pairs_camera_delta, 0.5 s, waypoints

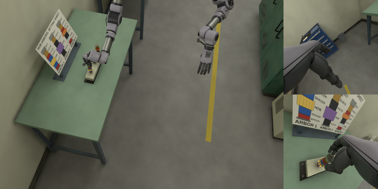R -410 -234 1865, -4 50 87, -59 -71 38, 39, tips 14 20 124, 23 74 125, 5 73 125, -11 41 60, -27 39 54. L 418 -200 1711, -3 50 87, 23 -84 49, 96, tips 15 12 123, 26 -105 124, 5 -106 125, -16 -106 122, -40 -102 103. Base. Camera 1677, 3 -50 -87

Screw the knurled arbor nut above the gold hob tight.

R: position x=+1 y=+0 z=+1 rotation rx=+1.5 ry=-18.4 rz=-32.1 grip=-10 thumb thumb_x=+1 thumb_y=+6 thumb_z=+1 index index_x=+0 index_y=-5 index_z=+0 middle middle_x=+0 middle_y=-5 middle_z=+0 ring ring_x=+0 ring_y=-1 ring_z=+5 little little_x=+0 little_y=-1 little_z=+5 | L: position x=+0 y=-1 z=+0 | base forward=+0 left=+0 turn_left=+0.0
